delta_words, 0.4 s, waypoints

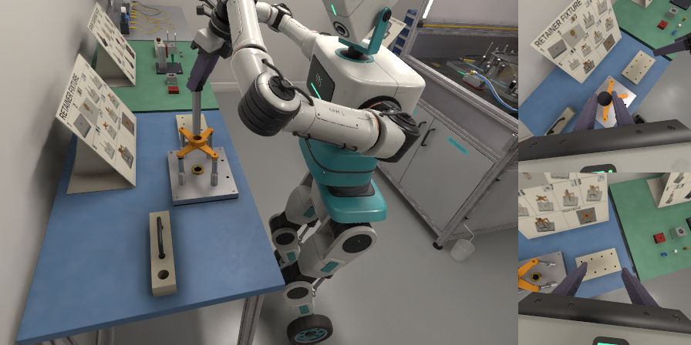R -155 470 1089, -39 92 5, 13 0 99, 82. L -126 371 795, -38 90 20, 45 0 89, 33. Base. Camera 709, 7 64 76, 99 -11 0

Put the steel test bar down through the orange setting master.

R left 1 up 2 away 6 tipaway 0 L down 5 away 2 tipaway 0 close 33 B500500500
